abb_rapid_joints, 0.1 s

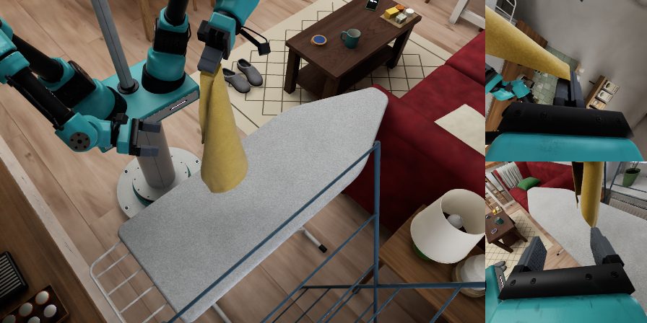R joints 3 11 126 93 42 -141, 488 -129 1105, 56 79 -26, 81 -58 0, 76. L joints -30 21 70 29 44 50, 633 -19 1425, 45 -82 -35, 32 -22 92, 2. Camera 1168 -358 2008, -43 35 -83, 63 78 0
T_ROB_R: MoveAbsJ [2.7,11.2,125.8,93.1,42.4,-141.1], vmax, fine, tool0;
T_ROB_R: g_MoveTo 75.8;
T_ROB_L: MoveAbsJ [-30.1,20.7,69.6,29.2,44.0,50.0], vmax, fine, tool0;
T_ROB_L: g_MoveTo 1.9;

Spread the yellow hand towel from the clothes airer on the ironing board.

T_ROB_L: g_MoveTo 0.4;
